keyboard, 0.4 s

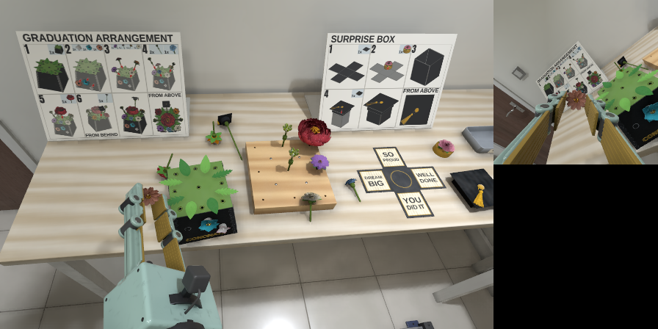R -150 454 247, -34 23 91, 65 76 5, 41. Base. Camera 671, 5 80 60, 100 -6 0

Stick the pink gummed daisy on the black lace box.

> d41 f59 s33 i5 e5 j2 x10
